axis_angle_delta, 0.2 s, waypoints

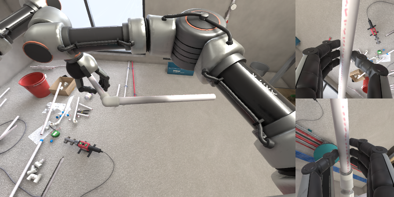R 524 149 1022, 11 -19 -97, 51 -83 22, 19, tips 0 -20 144, 23 16 147, 0 16 147, -23 16 147. L 763 296 1018, 11 -19 -97, -51 83 -22, 18, tips 0 21 144, 23 -15 147, 0 -15 147, -23 -15 147. Base. Head -5 48. Camera 128 -7 1380, 67 -6 -74, -9 -100 0

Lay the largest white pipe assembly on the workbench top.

right position: 0.0 0.0 0.0; rotation: -0.32 -0.08 0.95 0.7; gripper: 0.5; thumb: 0.0 2.4 -1.0; index: 0.0 -1.7 -0.8; middle: 0.0 -1.7 -0.7; ring: 0.0 -1.7 -0.7
left position: 0.0 0.1 0.0; rotation: -0.97 -0.23 -0.09 0.1; gripper: 0.5; thumb: 0.0 -2.5 -1.0; index: 0.0 1.7 -0.7; middle: 0.0 1.7 -0.7; ring: 0.0 1.5 -0.6
base: -1.2 -5.1 -2.0
